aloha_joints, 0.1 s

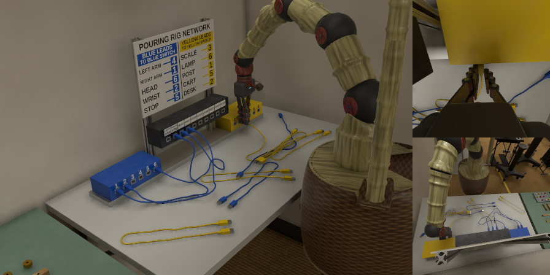R joints 40 42 24 68 0 47 -24, 568 -448 66, -1 0 -100, -27 -96 0, 14. Torso joints 252. Base. Camera -66 1212 864, 40 -80 -44, -90 -42 -6
[0.694, 0.732, 0.422, 1.178, -0.005, 0.816, -0.420, 0.10, 0.252, 0.000, 0.000, 0.000]

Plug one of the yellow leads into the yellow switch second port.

[0.693, 0.735, 0.421, 1.172, 0.004, 0.805, -0.425, 0.06, 0.252, 0.000, 0.000, 0.000]
